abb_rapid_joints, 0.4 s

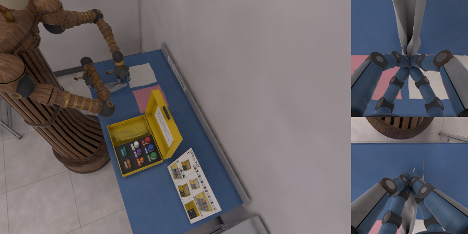R joints -6 56 -105 117 54 -93 54, 220 192 952, -2 0 -100, 30 95 -1, 6, tips 0 -10 183, 9 1 183, 0 15 181, -11 0 184. L joints 80 66 -121 132 47 -86 43, 439 299 948, 6 3 -100, -95 30 -5, 9, tips 0 16 177, 15 0 177, -1 -12 176, -11 -1 175. Torso joints 514. Base. Camera 793 -830 2392, 6 50 -86, 99 7 11
T_ROB_R: MoveAbsJ [-5.9,56.0,-104.7,117.0,54.2,-93.3,53.8], vmax, fine, tool0;
T_ROB_R: g_MoveTo 6.2;
T_ROB_R: Set_thumb [0.0,-10.4,183.0];
T_ROB_R: Set_index [9.1,0.6,183.4];
T_ROB_R: Set_middle [0.1,15.4,181.0];
T_ROB_R: Set_ring [-10.5,-0.4,184.0];
T_ROB_L: MoveAbsJ [79.6,65.6,-120.8,131.6,47.4,-85.5,42.9], vmax, fine, tool0;
T_ROB_L: g_MoveTo 8.7;
T_ROB_L: Set_thumb [0.0,15.9,177.2];
T_ROB_L: Set_index [14.6,-0.3,177.1];
T_ROB_L: Set_middle [-0.5,-12.4,176.1];
T_ROB_L: Set_ring [-11.5,-0.5,175.2];
Set_torso [513.9];
Set_base [0.0,0.0,0.0];

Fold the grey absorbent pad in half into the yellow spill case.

T_ROB_R: MoveAbsJ [4.5,58.8,-110.8,122.0,53.6,-91.2,50.7], vmax, fine, tool0;
T_ROB_R: g_MoveTo 0.0;
T_ROB_R: Set_thumb [0.0,4.0,175.5];
T_ROB_R: Set_index [-7.4,0.2,174.6];
T_ROB_R: Set_middle [0.4,0.5,173.0];
T_ROB_R: Set_ring [7.7,0.4,174.9];
T_ROB_L: MoveAbsJ [69.3,61.2,-116.9,127.5,45.8,-89.0,48.2], vmax, fine, tool0;
T_ROB_L: g_MoveTo 0.0;
T_ROB_L: Set_thumb [0.0,13.8,175.9];
T_ROB_L: Set_index [8.6,-0.4,174.0];
T_ROB_L: Set_middle [0.4,-8.6,174.2];
T_ROB_L: Set_ring [-9.0,-0.4,173.8];
Set_base [-0.1,0.0,0.0];
